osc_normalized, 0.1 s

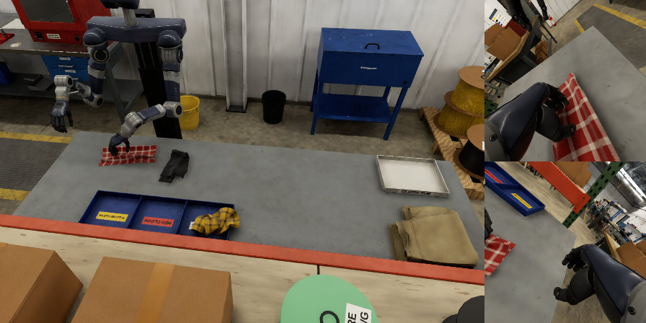R 481 -282 162, 18 2 -98, 98 4 18, 50, tips 15 14 124, 21 79 126, 4 79 125, -13 80 122, -27 81 110. L 493 -20 31, 0 -2 -100, -20 98 -2, 40, tips 15 -19 124, 21 -74 125, 4 -74 125, -12 -75 122, -28 -77 109. Base. Camera 1684 790 1183, -71 -9 -70, -11 99 -2

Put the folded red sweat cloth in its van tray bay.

[0.000, 0.000, 0.000, 0.000, 0.000, 0.000, -0.04, 0.000, 0.000, 0.000, 0.000, 0.000, 0.000, 0.000, 0.000, 0.000, 0.000, 0.000, 0.000, 0.000, 0.000, 0.000, 0.003, -0.002, -0.011, 0.000, 0.000, 0.000, 0.16, 0.000, 0.000, 0.000, 0.000, 0.000, 0.000, 0.000, 0.000, 0.000, 0.000, 0.000, 0.000, 0.000, 0.000, 0.000, 0.000, 0.000, 0.000]
